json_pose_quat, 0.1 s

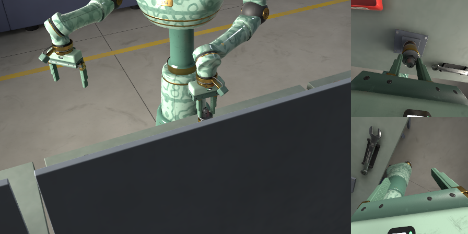R 379 -276 1091, 0 0 -100, 0 -100 0, 110. L 312 212 1030, 0 0 -100, 68 -74 0, 36. Base. Camera 1418 590 1927, -72 -32 -62, -38 92 -4
{"right": {"position": [0.379, -0.276, 1.091], "rotation": [0.000, -1.000, 0.000, 0.000], "gripper": 0.110}, "left": {"position": [0.312, 0.212, 1.030], "rotation": [0.000, 0.932, 0.364, 0.001], "gripper": 0.036}, "base": [0.000, 0.000, 0.000]}

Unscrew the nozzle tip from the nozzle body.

{"left": {"position": [0.313, 0.212, 1.030], "rotation": [0.000, 0.992, 0.127, 0.001]}}
